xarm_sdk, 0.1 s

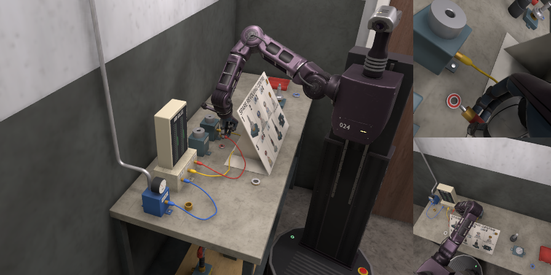R 191 -482 84, 26 7 -96, -96 -5 -26, 8, tips 13 29 105, 20 51 105, 5 50 106, -8 36 47, -18 35 42. Base. Camera 1248 175 878, -68 -49 -54, -58 81 1
arm.set_servo_cartesian([190.9, -482.3, 84.1, -164.8, 3.0, -86.4])
arm.set_gripper_position(89)
arm.move_thumb(13.2, 29.5, 104.8)
arm.move_index(19.7, 50.9, 105.2)
arm.move_middle(4.9, 50.1, 105.5)
arm.move_ring(-8.4, 35.7, 47.0)
arm.move_little(-18.3, 35.2, 42.4)
base.move(0.0, 0.0, 0.0)

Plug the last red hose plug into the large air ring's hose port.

arm.set_servo_cartesian([221.4, -488.3, 60.5, -164.7, 0.9, -79.9])
arm.set_gripper_position(0)
arm.move_thumb(16.2, 55.5, 92.8)
arm.move_index(17.8, 37.9, 100.2)
arm.move_middle(4.9, 37.1, 98.5)
arm.move_ring(-8.8, 35.2, 46.8)
arm.move_little(-17.7, 34.4, 43.0)
